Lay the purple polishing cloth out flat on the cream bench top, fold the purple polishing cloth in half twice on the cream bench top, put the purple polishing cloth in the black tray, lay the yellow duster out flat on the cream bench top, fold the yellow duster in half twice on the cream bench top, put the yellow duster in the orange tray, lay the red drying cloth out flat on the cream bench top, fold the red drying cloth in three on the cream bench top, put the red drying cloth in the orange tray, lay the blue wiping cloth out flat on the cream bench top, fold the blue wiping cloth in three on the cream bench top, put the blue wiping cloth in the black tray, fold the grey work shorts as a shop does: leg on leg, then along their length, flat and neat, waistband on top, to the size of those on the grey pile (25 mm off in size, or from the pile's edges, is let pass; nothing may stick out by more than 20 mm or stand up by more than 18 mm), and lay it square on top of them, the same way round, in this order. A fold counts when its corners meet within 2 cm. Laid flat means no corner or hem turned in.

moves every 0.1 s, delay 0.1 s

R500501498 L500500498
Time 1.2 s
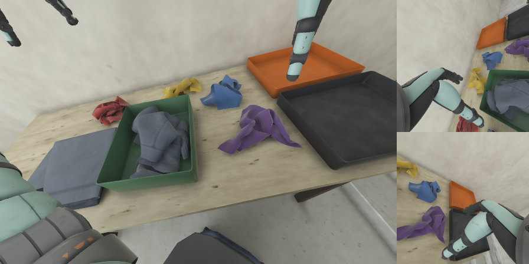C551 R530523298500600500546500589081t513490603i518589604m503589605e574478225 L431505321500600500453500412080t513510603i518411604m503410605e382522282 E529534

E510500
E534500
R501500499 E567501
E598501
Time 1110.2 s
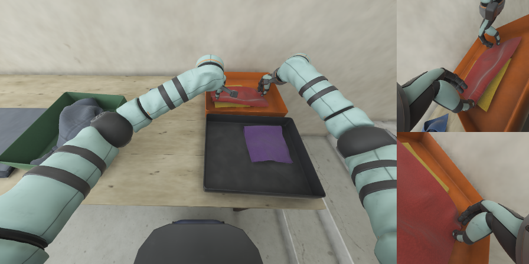C556 R576604380500600499496501600019t513524603i518555604m503558604e597567286 L521589360506598517466518408026t513480604i518441605m503442605e446567296 E500540

Rt500499501i500500501
Rt500498501
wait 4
Rt500498500
R500500498t500498501
R499495498m500500501
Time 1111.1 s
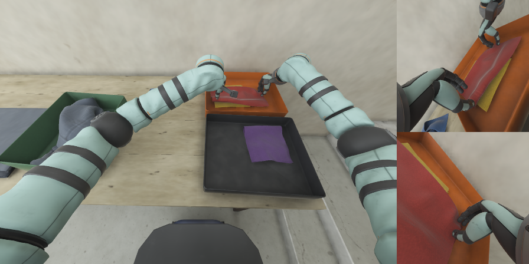C556 R576604380500600500496501600019t513523604i518554605m503556604e597567286 L521589360506598517466518408026t513480604i518441605m503442605e446567296 E500540

R499490499
R499486499m500499500
R500486499t500496500i500506500m500504500
R499501499
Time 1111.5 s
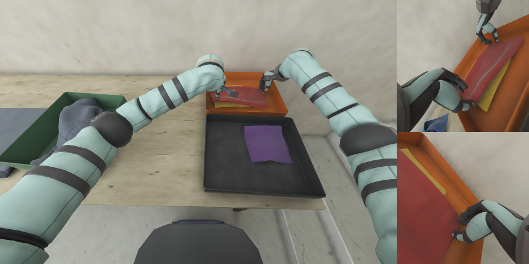C556 R576599380500600499496501600021t513522605i518555605m503556605e597565286 L521589360506598517466518408026t513480604i518441605m503442605e446567296 E500540

Rm500504500
hold
hold
hold
R502497498
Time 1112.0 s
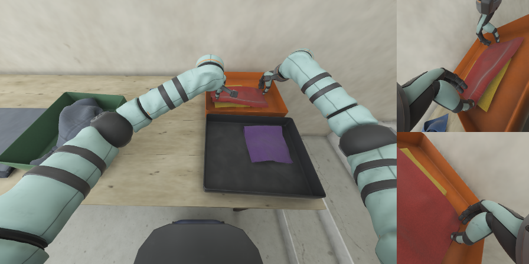C556 R576600380500600499496501600030t513518604i518560605m503560605e597565286 L521589360506598517466518408026t513480604i518441605m503442605e446567296 E500540

R504495497501499500500
R505492496
R506489496502499500500
R506488496502499500500
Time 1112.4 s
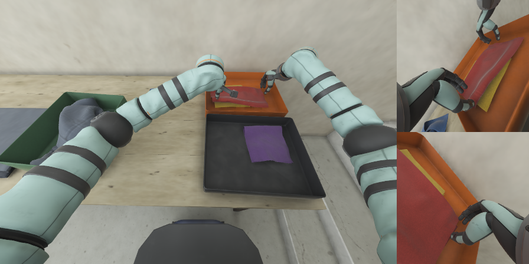C556 R577598379500600500495500600030t513518604i518560605m503561605e599565285 L521589360506598517466518408026t513480604i518441605m503442605e446567296 E500540

R507488496502499500500
R507488496502499500500
R507489496501499500500
R505492496501499500500
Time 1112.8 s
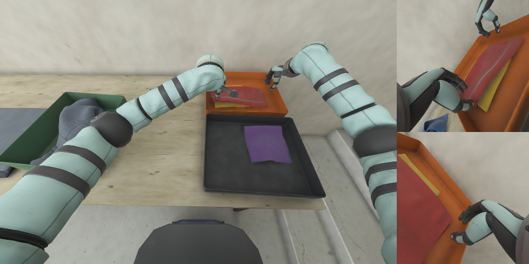C556 R581592378500600504494496600030t513518604i518560605m503561605e603563283 L521589360506598517466518408026t513480604i518441605m503442605e446567296 E500540

R503494496501499500500
hold
R500499499
hold
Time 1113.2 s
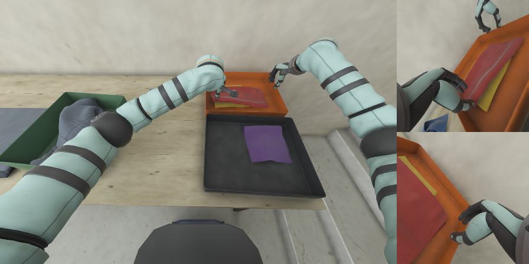C556 R583590377500600505492495600030t513518604i518560605m503561605e604562282 L521589360506598517466518408026t513480604i518441605m503442605e446567296 E500540

hold
hold
R496494495t500494500i500506500m500506500 L496493498500499500500t500506500i500494500m500494500
R492487491t500493500i500507500m500507500 L492485497499498500500t500509500i500491500m500491500
R488480487 L487477495499497500500
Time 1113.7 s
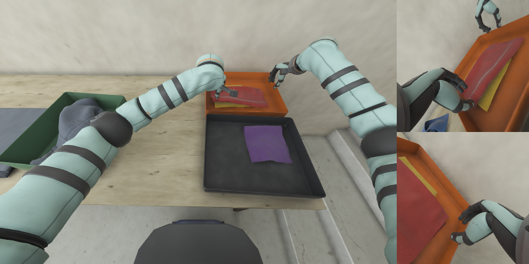C556 R582588376500600505492495600032t513517605i518562605m503562605e605562282 L520587360506598516466517407029t513481604i518440605m503440605e445566296 E500540

R485475484500499500500 L483471494498496501500
R483474483 L480471494498496501500
R482477483500499501500 L478475494498496501500
R477485483500498501500 L472484493498497501500
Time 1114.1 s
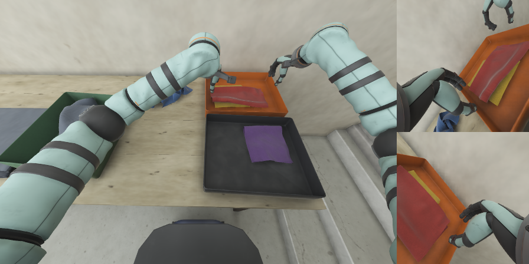C556 R576578370500600505492495600043t513512604i518567605m503567605e607558281 L514576358504599515471515405043t513489604i518433605m503433605e442562298 E500540

R473491484500498500500 L467492492498498500500
R471494483501498500500 L464496492499497500500
R471495483501498500500 L463496492499497501500
R472495483500498501500 L464496493498498501500
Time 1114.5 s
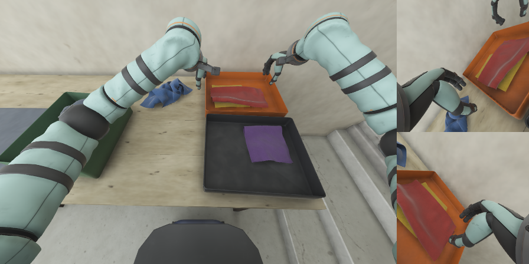C556 R565573363500600507489493599043t513511604i518567605m503567605e608557280 L500571355504599513475513404044t513489604i518433605m503433605e431561297 E500540

R472494483500497501500 L465496494498498500500
R472494483 L465496494498497500500
R473494483500498500500 L464496493498497501500
R473495483501498500500 L463496493499498501500
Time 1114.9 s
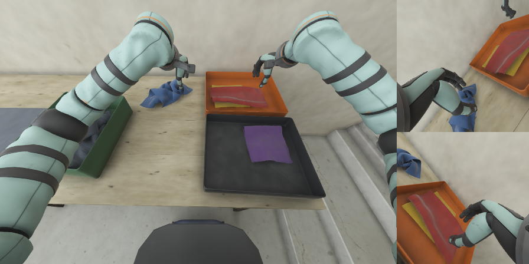C556 R553571356499600507486493599043t513511604i518567605m503567605e607555282 L485568352503599511479511403044t513489604i518433605m503433605e418562294 E500540

R474495484501498500500 L464496493499498501500
R479496487500498500500 L471497493499498501500
R484497490 L480498494
R492499494500499501500 L490499497499499500500
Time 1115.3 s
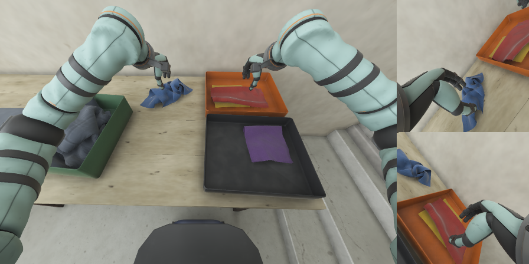C556 R542568350499600509483491598043t513511604i518567605m503567605e604554284 L470567349502600510482510402044t513489604i518433605m503433605e407561290 E500540

R498500497
hold
hold
B500501500
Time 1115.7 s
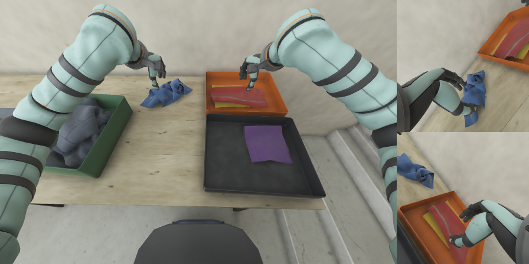C556 R540568348498600509482491598043t513511604i518567605m503567605e604554285 L467566349502600509483509402044t513489604i518433605m503433605e405560289 E500540

B500509500
B499523500
B499537500
B499547500
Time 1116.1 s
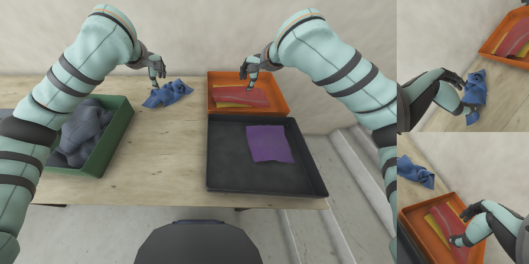C556 R539568348498600508482491598043t513511604i518567605m503567605e599554285 L467566349501600509483509402044t513489604i518433605m503433605e400560288 E500540

B499552499
B499551499
B499543500
B499531500
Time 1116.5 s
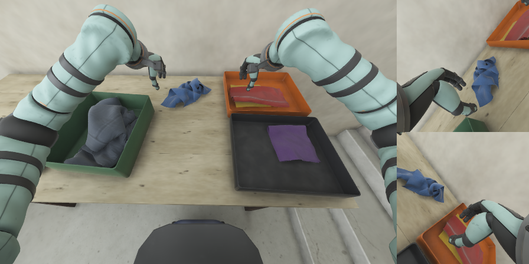C556 R540568349499600508482491598043t513511604i518567605m503567605e603554285 L467566349502600509483509402044t513489604i518433605m503433605e404560289 E500540

B499516500
hold
hold
hold
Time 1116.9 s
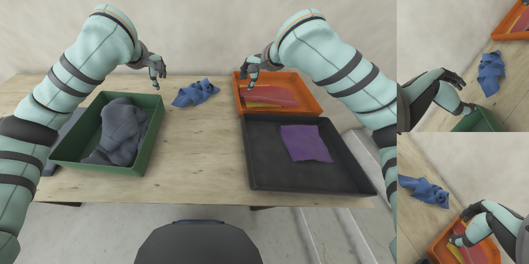C556 R541568348499600508482491598043t513511604i518567605m503567605e605554284 L468566349502600509483509402044t513489604i518433605m503433605e406560289 E500540

hold
hold
hold
hold
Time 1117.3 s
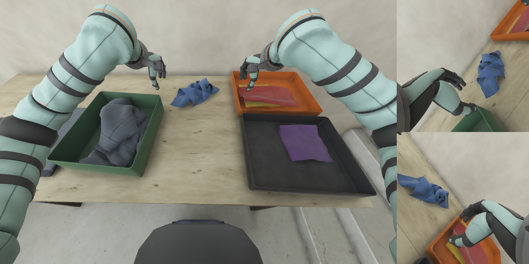C556 R540568348498600508482491598043t513511604i518567605m503567605e604554285 L467566349502600509483509402044t513489604i518433605m503433605e405560289 E500540

L501501501500496500500t500495500i500504500m500504500
L501503503500492500500i500505500m500505500
L503505506500487500500
L505507508499484500500t500496500m500501500
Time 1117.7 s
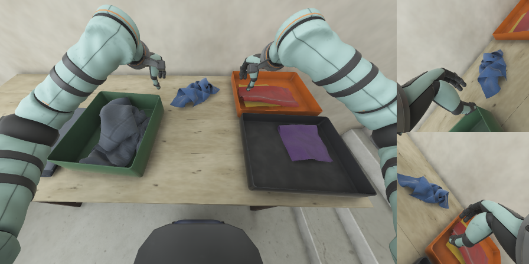C556 R540568348498600508482491598043t513511604i518567605m503567605e604554285 L467567350501600509489509401038t513486604i518436605m503436605e406560289 E500540

L505507508499483500500t500499500m500501500
L505507508500482500500t500497500i500502500m500502500
L505507508500482500500t500501500i500501500m501500500
L504507508500482500500t500501500
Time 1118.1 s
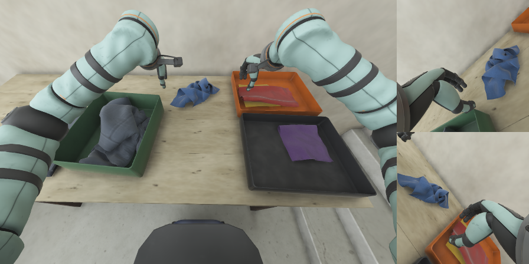C556 R540568348498600508482491598043t513511604i518567605m503567605e604554285 L469570354499600507515507401032t513483604i518438605m503438605e413557293 E500540

L504507508500482500500i500499500m500499500
L505507509500482500500
L504507509500482500500
L504508508499483500500
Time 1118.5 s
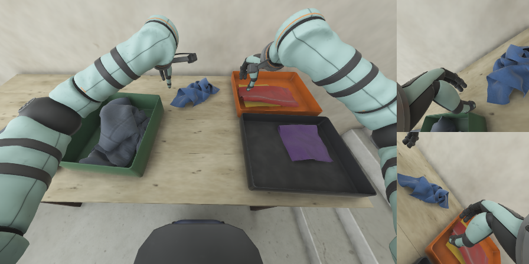C556 R540568348498600508482491598043t513511604i518567605m503567605e604554285 L471573358497600506542506409034t513484604i518438605m503437605e421554296 E500540

L504510507499483499500
L503513505500482499500
L503516504500482500500
L503517503500483499500
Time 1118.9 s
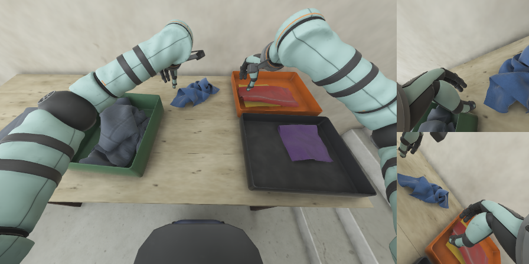C556 R540568348498600508482491598043t513511604i518567605m503567605e604554285 L473577362497600503565504424034t513484604i518437605m503437605e430553298 E500540

L503517503500483499500
L503518503499483499500
L503518503500484499500
L503519502500486499500
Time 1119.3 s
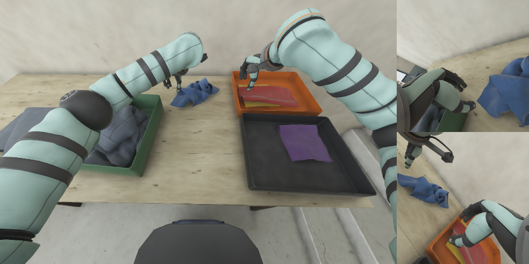C556 R540568348498600508482491598043t513511604i518567605m503567605e604554285 L474585364498600501583503444034t513484604i518437605m503437605e440553299 E500540

L502524500500492500500
L500528499
L499525499
L499517498
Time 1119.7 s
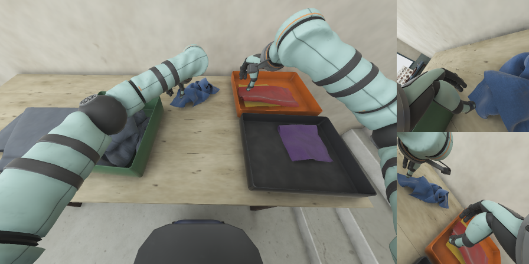C556 R540568348498600508482491598043t513511604i518567605m503567605e604554284 L475596365498600501590502456034t513484604i518437605m503437605e446557299 E500540

L499509498
hold
hold
L500500498
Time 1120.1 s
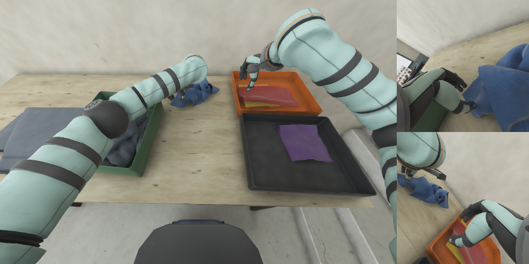C556 R540568348498600508482491598043t513511604i518567605m503567605e604554284 L475600365498600501590502456034t513484604i518437605m503437605e446559298 E500540

L500501498
L499506498500499499500
L498511498
L498511498
L499509498
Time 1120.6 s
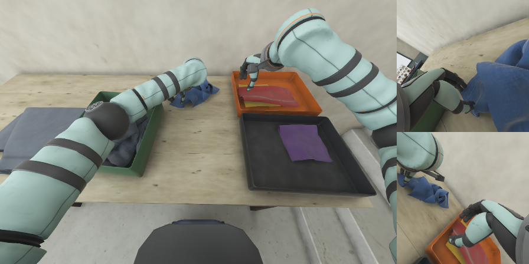C556 R540568348498600508482491598043t513511604i518567605m503567605e604554284 L475603364499600501590502456034t513484604i518437605m503437605e446560298 E500540

hold
hold
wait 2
L499503499
hold
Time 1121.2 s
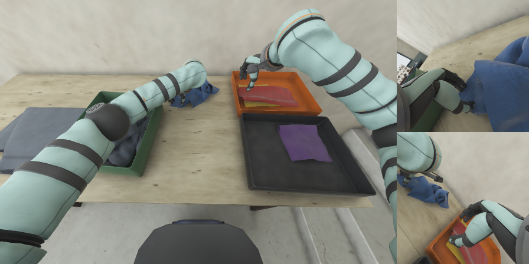C555 R540568349498600508482491598043t513511604i518567605m503567605e604554285 L475605365499600501590501456034t513484604i518437605m503437605e446561298 E500540

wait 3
L500502499
Lt499500501
hold
hold
Lt500501500
Lt500496500i500502501m500503500
Lt500491500i500507501m500509500
Lt500487500i500512500m500512500
Lt501496499i500505499m500502499
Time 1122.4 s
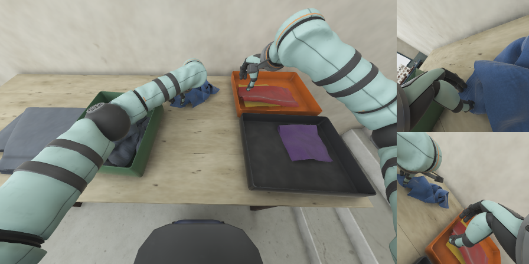C556 R540568348498600508482491598043t513511604i518567605m503567605e604554285 L475604365499600501590501456028t512481605i518440606m503441605e446561298 E500540

Lt501491498i500505499m500502499
Lt501495499i500505500m500505500
Li500503500m500502500
Lt501494498i500504498m500502499
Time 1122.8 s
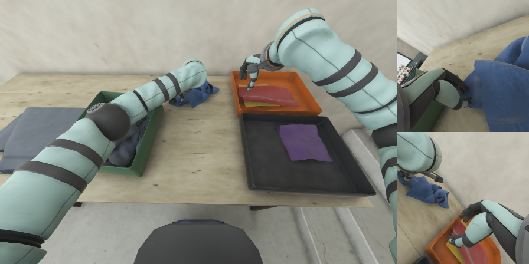C556 R540568348498600508482491598043t513511604i518567605m503567605e604554285 L475605365499600501590501456012t513472604i518448605m503447605e446561298 E500540

Lt500499500i500501500m500502500
Lt500499500i500502500m500501500
Lt500496499i500504499m500502500
L499502498t501493498i500506498m500503499
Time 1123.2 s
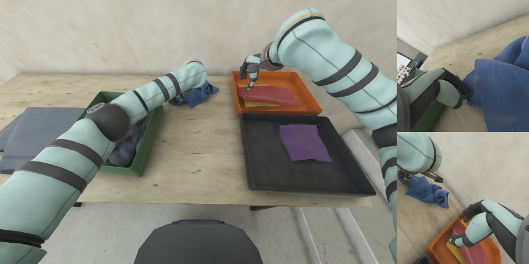C556 R540568348498600508482491598043t513511604i518567605m503567605e604554285 L475605365499600501590502456005t513469603i518452605m503450605e446561298 E500540

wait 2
Lt500496499i499503500m500501500
L499501499i499503499m500501500
Lm500501500
Lt500498499i500503499
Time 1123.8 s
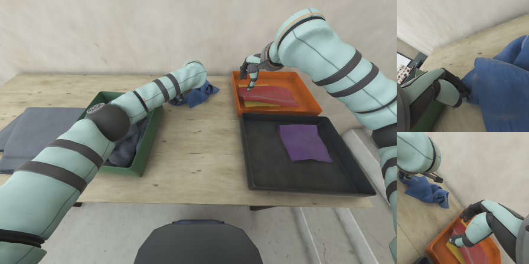C556 R540568348498600508482491598043t513511604i518567605m503567605e604554285 L475605364499600501590502456000t513464602i517456604m503454604e446561298 E500540

Lt501496499m500501500
Li500504499
Lm500501500
Lt501496499m500501500
Lm500501500
Lt501495498i500505498
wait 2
Lm500501500
hold
L499498499
L499492499
L500489499
